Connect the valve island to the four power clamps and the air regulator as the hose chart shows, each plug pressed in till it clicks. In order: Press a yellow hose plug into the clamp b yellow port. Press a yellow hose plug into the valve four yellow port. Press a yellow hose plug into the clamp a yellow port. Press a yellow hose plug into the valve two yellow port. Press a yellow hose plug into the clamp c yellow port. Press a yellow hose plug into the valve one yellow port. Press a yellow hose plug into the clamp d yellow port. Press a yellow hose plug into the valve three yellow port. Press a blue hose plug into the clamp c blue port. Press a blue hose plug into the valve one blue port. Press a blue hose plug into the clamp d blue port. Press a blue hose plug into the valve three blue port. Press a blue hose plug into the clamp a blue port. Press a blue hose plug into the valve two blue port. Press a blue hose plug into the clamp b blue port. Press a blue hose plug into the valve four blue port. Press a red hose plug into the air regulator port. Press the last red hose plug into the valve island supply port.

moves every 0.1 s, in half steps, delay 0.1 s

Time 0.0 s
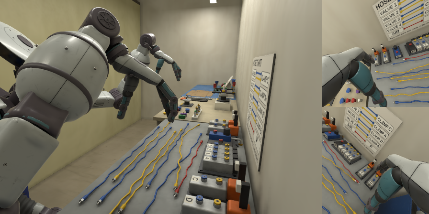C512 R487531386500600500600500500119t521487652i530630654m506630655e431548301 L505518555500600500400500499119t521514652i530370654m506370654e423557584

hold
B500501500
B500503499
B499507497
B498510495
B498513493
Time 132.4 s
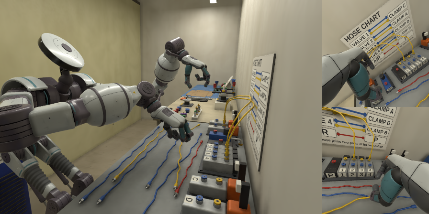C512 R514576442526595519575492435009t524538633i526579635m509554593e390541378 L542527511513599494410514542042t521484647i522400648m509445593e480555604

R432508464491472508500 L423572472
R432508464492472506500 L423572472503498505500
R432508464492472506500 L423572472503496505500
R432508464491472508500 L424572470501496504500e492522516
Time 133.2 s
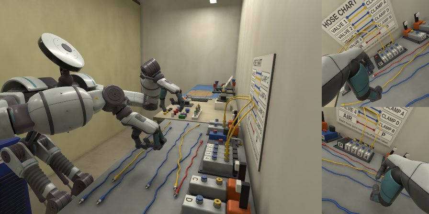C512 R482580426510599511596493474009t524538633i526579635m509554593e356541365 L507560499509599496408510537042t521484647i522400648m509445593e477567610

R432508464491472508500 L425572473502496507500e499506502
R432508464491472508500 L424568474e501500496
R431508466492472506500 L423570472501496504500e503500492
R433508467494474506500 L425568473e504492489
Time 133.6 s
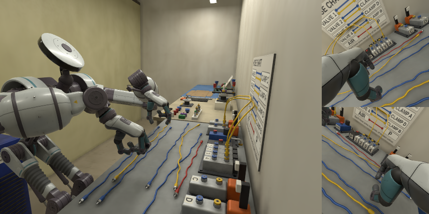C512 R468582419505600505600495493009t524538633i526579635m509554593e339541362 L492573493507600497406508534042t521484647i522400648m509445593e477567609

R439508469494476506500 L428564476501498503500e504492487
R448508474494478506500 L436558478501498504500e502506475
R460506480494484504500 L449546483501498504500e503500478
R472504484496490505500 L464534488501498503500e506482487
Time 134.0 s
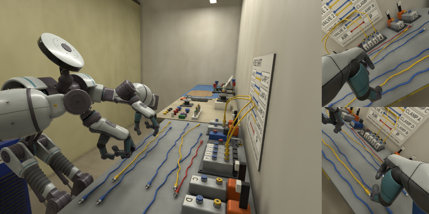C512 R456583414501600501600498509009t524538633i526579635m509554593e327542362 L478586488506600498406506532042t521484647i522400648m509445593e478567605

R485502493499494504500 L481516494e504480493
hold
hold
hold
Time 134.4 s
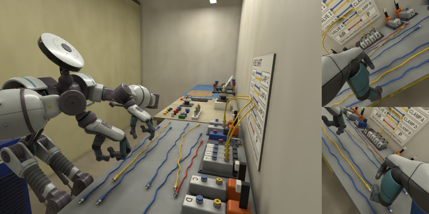C512 R454584413500600500599500512009t524538633i526579635m509554593e325542362 L476588488505600498405506532042t521484647i522400648m509445593e479564605

L506508496499496502500t502496494i501503495
L510516491500494500500t502493488i502507489
L511522487500492500500t503490488i503509488
L513526485500490500500t501490492i502509492
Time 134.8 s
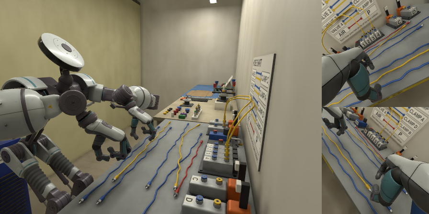C512 R454583413500600500599500512009t524538633i526579635m509554593e326542362 L478592485505600498404505527029t524476635i524409637m509445593e479566603

L513530487500490500500t501490497i502510497
L510532489500492500500i501510500
L510530491500494500500t500495500i501510500
L506526494t500497500i501505500e499508497
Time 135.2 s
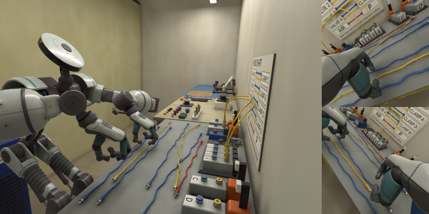C512 R454583413500600500599500512009t524538633i526579635m509554593e326542362 L480598483504600499403504522015t524468634i526419636m509445593e478570599

L503522497500498500500t500494500i501506500e499504502
L500518500t500492500
L500516500t500502499i500503499
L500512500t500498498i501507497m500500497
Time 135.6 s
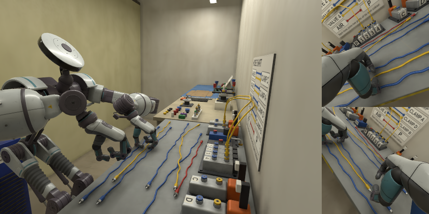C512 R454583413500600500599500512009t524538633i526579635m509554593e326542362 L480602483504600499402505521006t524461634i527425636m509445593e478571599

Lt500501500i500501500m499500500
Lt500498501
Lt500497501m500500502
Lt500497499i500502500m501500500
Lt501497498i501504499m501501496
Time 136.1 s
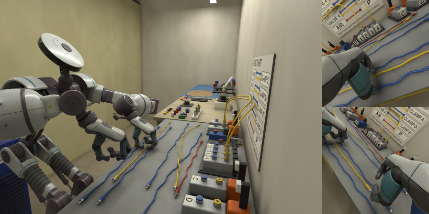C512 R454583413500600500599500512009t524538633i526579635m509554593e326542362 L480602483504600499402505521005t524461633i527427635m508446593e478572600

R501500498 Lt501497499
Lt501497499i501504499m500500496
L500502500t500498501i500501501m499499503
Lt500496501i500503501
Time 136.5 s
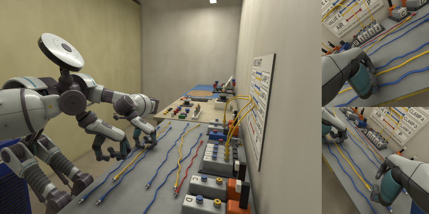C512 R454583412500600500599500512009t524538633i526579635m509554593e325542362 L480602483504600499402505521000t525458632i528430634m509446589e478572600

Li500503501
Lt500496501i500504501
Lt499496500i500505500
Lt500496500
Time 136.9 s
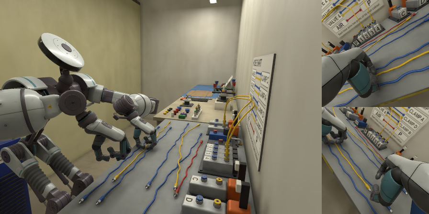C512 R454583412500600500599500512009t524538633i526579635m509554593e325542362 L480602483505600498402505521000t525454633i528432636m508445593e478572600

Lt500495500i501505499
L497502501i500501500
Lt500499499i501502499
Lt500497498i501505497m500500499
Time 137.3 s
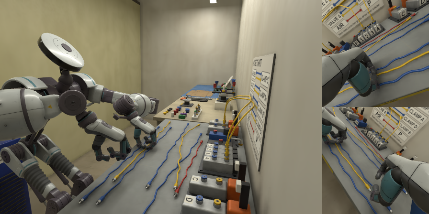C512 R454583412500600500599500512009t524538633i526579635m509554593e325542362 L480601483505600498402505521000t524452634i527433637m508445593e478571600

Lt500495497i501507496m501501496
hold
Lm500500496
Lm500500496
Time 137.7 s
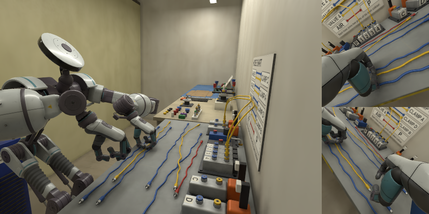C512 R454583412500600500599500512009t524538633i526579635m509554593e325542362 L480602483505600499402505521000t524452634i527433636m509446589e478572599

Rt501498500i500502500 L500502500i502507496m500500496
R501500503t501497500i500503500 L500492500t501492496i502509495m500500496
R503500505t500497500 L500478500i502510495m500500496
R502500507 L503460499500502500500m500500496
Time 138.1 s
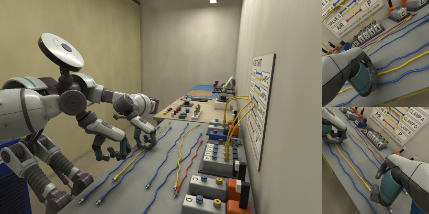C512 R455583413500600500599500512012t525535633i526581635m509554593e326542362 L480599483504600499402505521000t525452634i528434636m509446584e478571599

R502500507 L503444499m500500496e511444498
R501500509 L505428497500502500500t501491495m500499497e514418496
R503500509 L506416496502504501500m500499498e513404498
R502500511 L506406494502506501500e510400501
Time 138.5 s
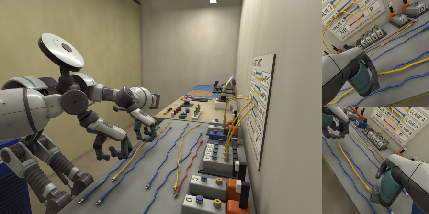C512 R455583415500600500599500512013t524535633i526582635m509554593e327542362 L481585482505600499403505523000t525452634i528434637m509445580e481555599

R504500512 L509396492500506500500m500499499e505408497
R504500512 L509394492500506500500e500402500
R504500512 L509396492500506500500e496406499
R502500511 L509402492500506500500e495428496
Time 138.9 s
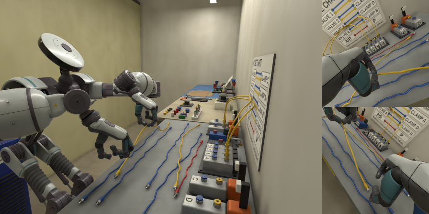C512 R456583417500600500599500512013t524535633i526582635m509554593e329541362 L483565481505600499404505527000t525452634i528434637m509444579e481534598

R503500509 L509414492500504500500
R504500508 L506430494500504500500
R502500507 L504444495500504500500e494454500
R501500504 L503458497e490448505
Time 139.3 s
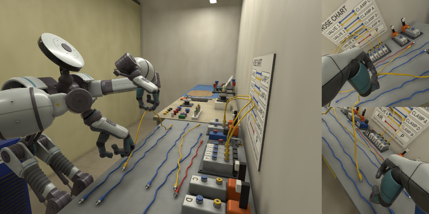C512 R457583419500600500599500511013t524535633i526582635m509554593e331542362 L484547479505600499405505531000t525452634i528434637m509444579e480524597

R501500504 L503470499e492460506
L500484500e495478503
hold
hold
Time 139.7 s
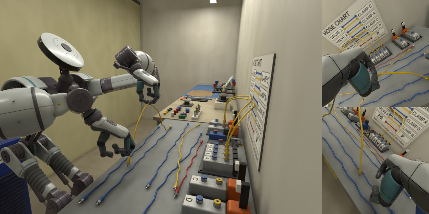C512 R457584420500600500599500512013t524535633i526582635m509554593e331541362 L484542479505600499405505531000t525452634i528434637m509444579e479519598

hold
L500500500
hold
hold
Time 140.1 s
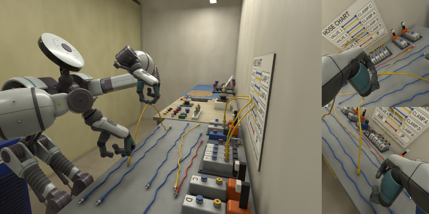C512 R457583420500600500599500512013t524535633i526582635m509554593e331541362 L484542479505600499405505531000t525452634i528434637m509444579e479519598

hold
hold
hold
hold
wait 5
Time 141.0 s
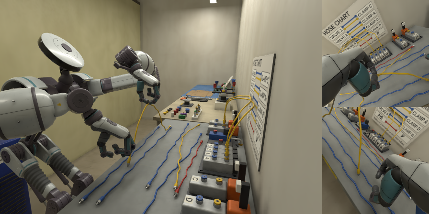C512 R457584420500600500599500512013t524535633i526582635m509554593e331541362 L484542479505600499405505531000t525452634i528434637m509444579e479519598

hold
hold
hold
hold
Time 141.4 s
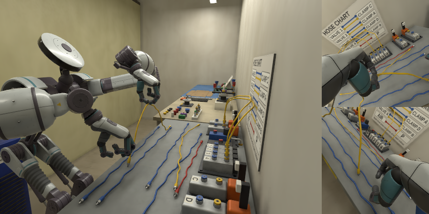C512 R457584420500600500599500512013t524535633i526582635m509554593e331541362 L484542479505600499405505531000t525452634i528434637m509444579e479519598

hold
R504504508500506500500
R508510515500514500500
R509518522498522499500
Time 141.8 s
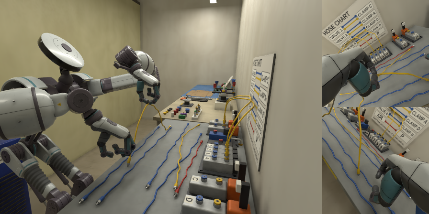C512 R457584421500600500600500508013t524535633i526582635m509554593e333542362 L484542479505600499405505531000t525452634i528434637m509444579e479519598

R512520527498526499500
R514522532498528499500
R516524533497530501500e554496503
R516526535498532499500
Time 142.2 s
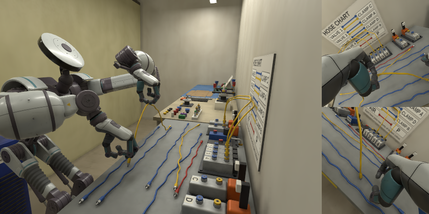C512 R460589427500600500599500488013t524535633i526582635m509554593e342542362 L484542479505600499405505531000t525452634i528434637m509444579e479519598

R514526534498530499500
R513532536497522501500
R514532534498514499500
R509528528
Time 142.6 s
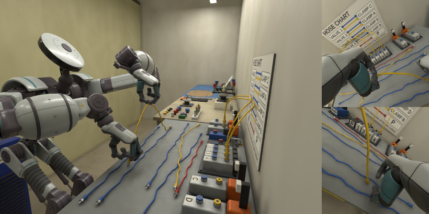C512 R463595434500600499595500469013t524535633i526582635m509554593e355544364 L484542479505600499405505531000t525452634i528434637m509444579e479519598

R506520519
R503510509
hold
hold
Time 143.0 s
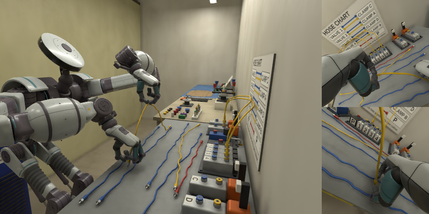C512 R465599438500600499595500468013t524535633i526582635m509554593e357545365 L484542479505600499405505531000t525452634i528434637m509444579e479519598

hold
Rt500503500i500497500
R499500502t500505500i500495500
hold
Ri501495500
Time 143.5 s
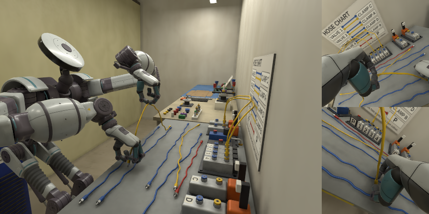C512 R464599438500600499595500468006t524539633i526577635m509554593e358545365 L484542479505600499405505531000t525452634i528434637m509444579e479519598

Ri501495500
Rt500501500i501495500
Rt500502500i500495500
Rt500504500i500495500
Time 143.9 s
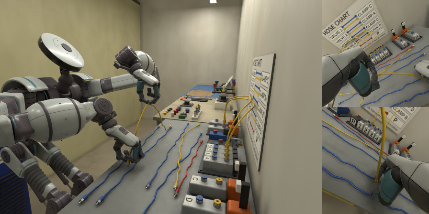C512 R464599438500600499595500468003t524540633i527572635m509554593e358545365 L484542479505600499405505531000t525452634i528434637m509444579e479519598

Rt500504500i500495500
Rt500501499i500498499
Rt501505497i501495496m500500497
Rt501509495i502491494m500499496
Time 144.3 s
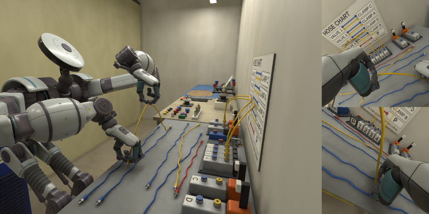C512 R464599438500600499595500468000t524541633i527570635m509554592e358545365 L484542479505600499405505531000t525452634i528434637m509444579e479519598

Rt501510495
Rt501511496i502490495m500500496
Rm500500496
Rm500500496
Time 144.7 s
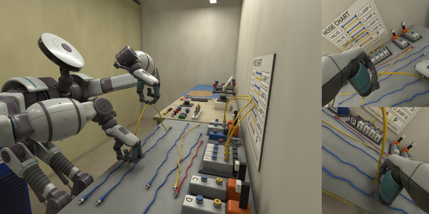C512 R464599438500600499595500468000t524543633i527570635m509554586e358545365 L484542479505600499405505531000t525452634i528434637m509444579e479519598

R500498500t501508497i501491496m500500496 L501500498
R506484496500502500500t501504499i501495498m500500496 L509496492
R511468491503504499500m500500496 L517494487
R519450487505506497500m500500496e502478501 L523492480
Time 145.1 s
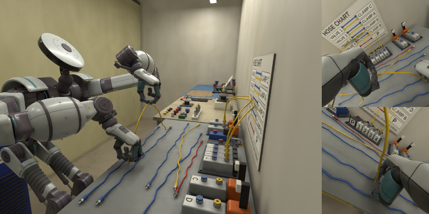C512 R466595437501600500594499467000t524542633i527570636m509554582e358544365 L486541478505600499405505531000t525452634i528434637m509444579e479519596

R525436483505508497500m500501497 L530490474
R535424476506510496500 L536488468499498497500
R547424467509514492500 L542486462499496497500
R565446452511518491500m500502499e513486504 L551484456e498486461
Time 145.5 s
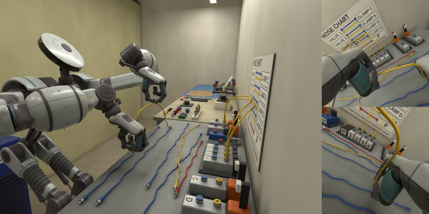C512 R473580432504600505591498459000t524542633i528570636m509555579e360539365 L494539471505600499405505530000t525452634i528434637m509444579e479518590

R580468443514520490500e520494504 L555484451499498497500e499484458
R588486439515522488500e525504506 L557482450499496497500e499488453
R589494437513524487500t502506497i501494497e529510508 L560482448499496497500e498492449
R589496437513524487500t502507497i501493496e531510508 L559480450499496496500e496488448
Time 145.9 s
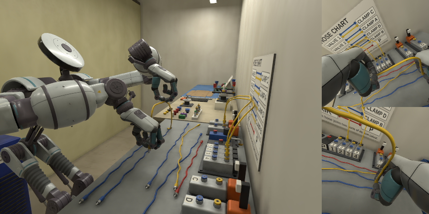C512 R492575420513598514583497444000t524542633i528570636m509556578e365539367 L506535460505600499404505528000t525452634i528434637m509444579e479515579

R589496437513522487500t502509496i501492495e534510511 L556482451e493486447
R589496437513522487500i501491495e536510512 L555482451499498496500
R588496439513522485500t502510496i502490495e538508513 L554482453497496497500
R585498442513522487500 L548484457497496497500
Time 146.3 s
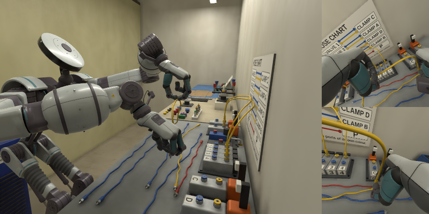C512 R512574406524595522573498431000t524542633i527569635m509556578e373541370 L518531450506600499403506525000t525452634i528434637m509444579e477512567

R580498445513522487500t502511495 L542486463
R571498452510520489500i502489494 L536486470499498496500
R556500460508516490500e533504515 L529490476
R541498472504512493500 L519492481
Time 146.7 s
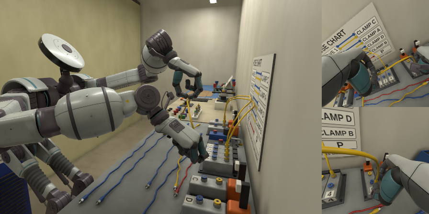C512 R528573396533591526562500422000t524542633i527569635m509556578e382543374 L527528443507600499403507524000t525452634i528434637m509444579e475511558

R528498480502508494500 L515494488
R515502492 L506498494
Rt502510496i502491495 L503498497
Rt501506498i501494497
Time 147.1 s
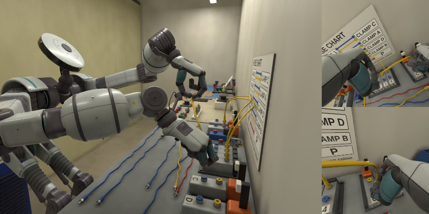C512 R532573393536590526560499420000t524542633i527569635m509556578e385543375 L529527441508600499403508524000t525452634i528434637m509444579e475511556

Rt501505498i501495498
hold
hold
hold
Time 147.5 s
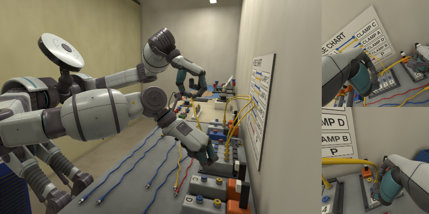C512 R531573393536590526560499420000t524542633i527569636m509556578e385543375 L529527441508600499403508524000t525452634i528434637m509444579e475511556

hold
hold
hold
hold
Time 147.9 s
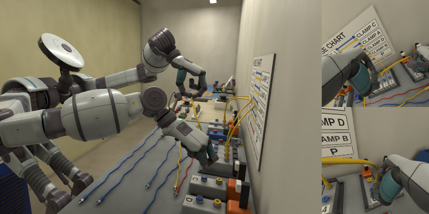C512 R531573393536590526560499420000t524542633i527569636m509556578e385543375 L529527441508600499403508524000t525452634i528434637m509444579e475511556

R516504497 L511508498
R532510494 L525518496
R545514492501500498500 L536526493e500510494
R550516489 L538528494
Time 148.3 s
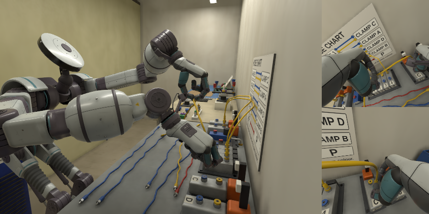C512 R537575392536589526560499420000t524542633i527569636m509556578e389544377 L533530440508600499403508524000t525452634i528434637m509444579e475512554

R543516491i501494497 L534522494
R532520494t501507497i501493496 L527518494
R518518496t501508497i501492496 L521512494
R507518498t501505498i501495497 L514510496
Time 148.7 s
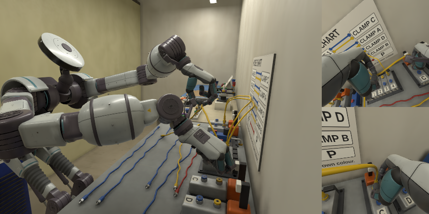C512 R545578390536589526560499420000t524542633i527569635m509556578e395546381 L540535439508600499403508524000t525452634i528434637m509444579e475515552

R502514501 L509508499
R499510502 L508506501
R500508500 L508504501
R500510500e496500499 L507504498
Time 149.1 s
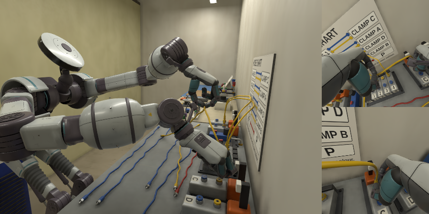C512 R545581390537589526560499420000t524542633i527570635m509556578e395547381 L542536439508600499403508524000t525452634i528434637m509444579e475516551

R500508500e496498499 L505504497
R500504500e498500499
R500502500
hold
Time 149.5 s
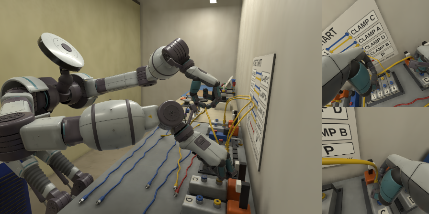C512 R545582390537589526560499420000t524542633i527570635m509556578e395547381 L542537438508600499403508524000t525452634i528434637m509444579e475516551

hold
hold
R498508499504500495500t501506498i501493497
R496514499507500492500
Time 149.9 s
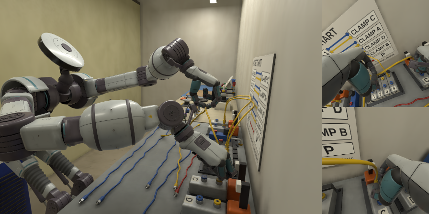C512 R545583390539588527560499420000t524542633i527570635m509556578e394548381 L542536438508600499403508524000t525452634i528434637m509444579e475516551

R497518497t501507497i501492496
R500522500503500499500t502509497i502491496
R501524503t501510496i502490495
R501526503t501511496i502489495 L504502499
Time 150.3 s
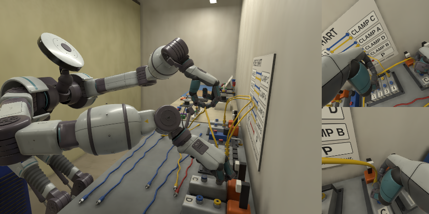C512 R544584390541587529559499420000t525543632i528569635m509556578e393550380 L542536438508600499403508524000t525452634i528434637m509444579e475516551

R501526503t501512495i502487494
R501528503t501514494i502486493
R503530503
hold
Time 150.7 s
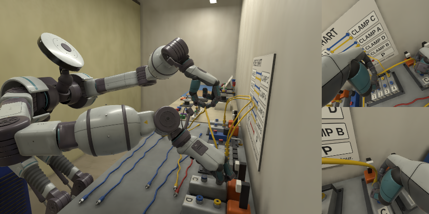C512 R544584390541586529559498420000t525543632i527569635m509556578e392550380 L542536439508600499403509524000t525452634i528434637m509444579e475516550

hold
hold
hold
hold
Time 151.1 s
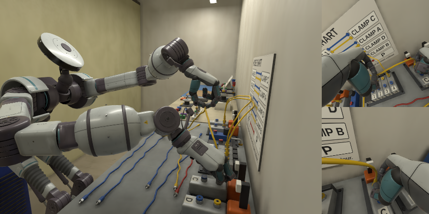C512 R544584390541586529559498420000t525543632i527569635m509556578e393550380 L542536439508600499403509524000t525452634i528434637m509444579e475516550

R503532503
R503534503
R503536503
hold
R503538503
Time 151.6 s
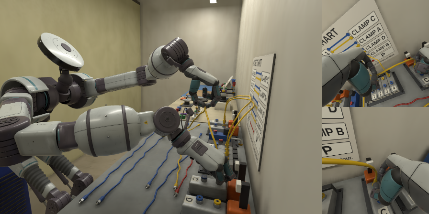C512 R544584390542586529559498420000t525543632i528570634m509556578e392550380 L542536439509600499403509524000t525452634i528434637m509444579e475516550

hold
hold
R503540503
R503542503
R503544503
R503546503
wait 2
